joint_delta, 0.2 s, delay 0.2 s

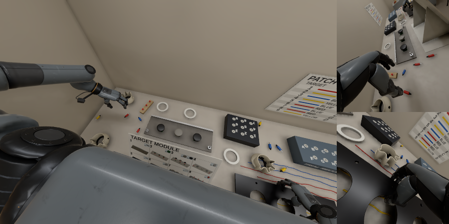R joints -43 39 18 100 72 -36 -36, 259 -559 36, 1 0 -100, 100 2 1, 48, tips 16 14 124, 26 78 125, 6 79 124, -14 42 56. L joints 37 103 -69 103 145 -46 -91, 410 433 193, 0 0 -100, -36 93 0, 70, tips 17 -4 124, 27 -90 125, 6 -90 125, -13 -40 66. Torso joints 812. Base. Head 17 57. Camera 117 20 753, 52 16 -84, 29 -96 0

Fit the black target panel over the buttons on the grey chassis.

R490505507517492492518485t503538489i498479496m500481494r500500500 L499499500499501500498499t500500500i500500500m500500500r500500500 B500500500
